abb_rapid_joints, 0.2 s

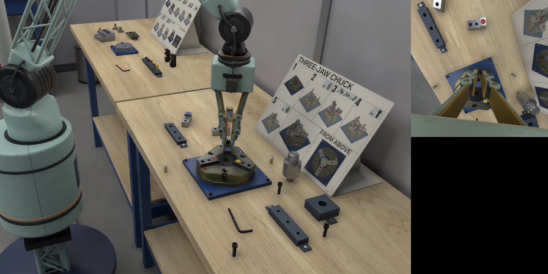R joints 34 26 115 0 39 85, 568 -367 87, 0 0 -100, 87 -49 0, 13. Torso joints 28. Base. Camera 53 -1352 717, 35 79 -50, 92 -39 3
MoveAbsJ [34.2,25.6,115.4,-0.1,39.1,85.1], vmax, fine, tool0;
g_MoveTo 12.8;
Set_torso [27.8];
Set_base [0.0,0.0,0.0];

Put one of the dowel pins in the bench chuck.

MoveAbsJ [34.2,25.6,115.5,-0.1,39.0,85.1], vmax, fine, tool0;
g_MoveTo 27.3;
Set_base [-0.1,0.1,0.0];
